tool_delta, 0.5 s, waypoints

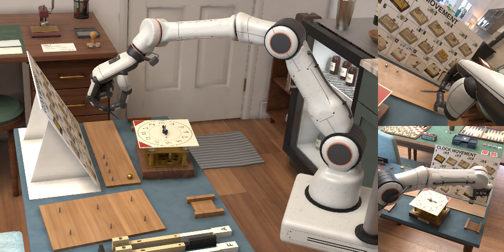R -206 827 1725, -5 100 -4, -98 -5 -20, 0, tips 25 50 154, 26 79 157, 9 64 89, -14 61 79, -31 60 72. Base. Camera 913, 3 45 89, 100 -7 0

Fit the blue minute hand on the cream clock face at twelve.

R551461466497498568499t501507497i501493497m500500500r500500500l501500500
